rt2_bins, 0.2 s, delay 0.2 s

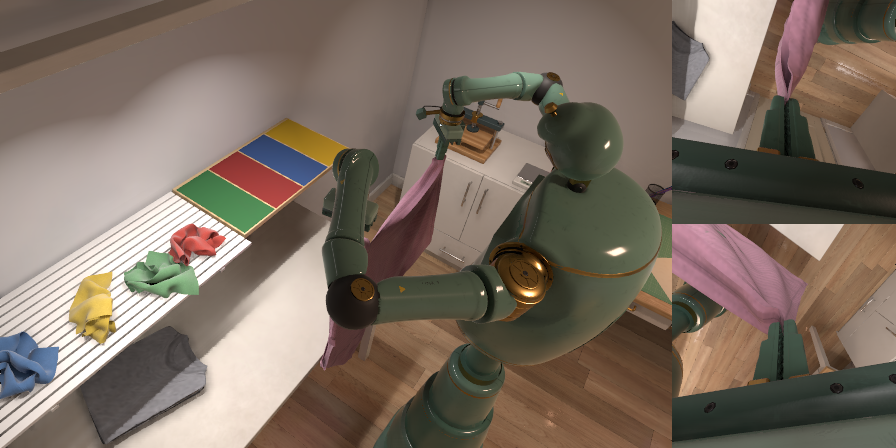R 390 -244 1471, 0 -1 -100, 73 -69 1, 2. L 375 258 1511, 0 0 -100, -98 -20 0, 2. Base. Camera -10 904 2302, 39 -60 -70, -79 -60 8

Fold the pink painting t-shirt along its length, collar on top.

0 128 128 123 128 128 128 251 128 128 123 128 128 128 251 128 128 128
